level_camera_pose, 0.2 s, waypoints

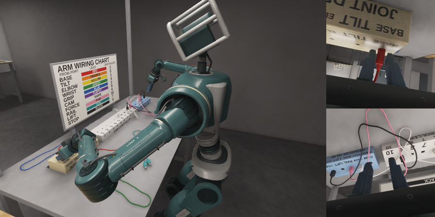R -93 385 1266, -33 94 11, -33 0 -94, 30. L -452 528 665, -73 64 25, -33 0 -95, 19. Base. Camera 598, 1 39 92, 100 -3 0
R477596566467594511467500406030 L387632416427564525467500405019 B500500500

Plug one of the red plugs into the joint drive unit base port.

R477596567467594512466500406030 L387632416427563525467500405030
